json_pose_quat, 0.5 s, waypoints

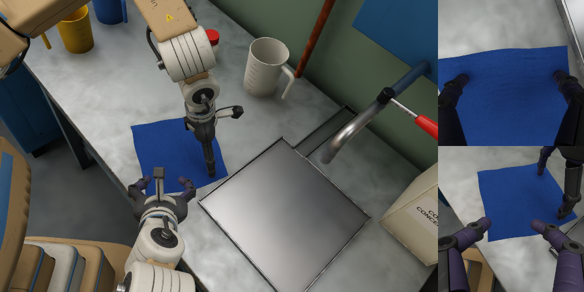R 346 203 868, -7 79 -61, 100 8 0, 53, tips 0 -35 146, 0 35 146. L 424 324 816, 14 4 -99, 30 -95 0, 115, tips 0 65 147, 0 -66 147. Camera 402 -98 1490, 7 54 -84, 99 5 12
{"right": {"position": [0.346, 0.203, 0.868], "rotation": [0.325, -0.608, -0.660, -0.296], "gripper": 0.053, "thumb": [0.000, -0.035, 0.146], "index": [0.000, 0.035, 0.146]}, "left": {"position": [0.424, 0.324, 0.816], "rotation": [0.011, -0.986, -0.150, -0.070], "gripper": 0.115, "thumb": [0.000, 0.065, 0.147], "index": [0.000, -0.066, 0.147]}}

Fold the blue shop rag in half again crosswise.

{"left": {"position": [0.421, 0.322, 0.813], "rotation": [0.007, -0.993, -0.091, -0.071], "gripper": 0.119, "thumb": [0.000, 0.068, 0.146], "index": [0.000, -0.068, 0.147]}}
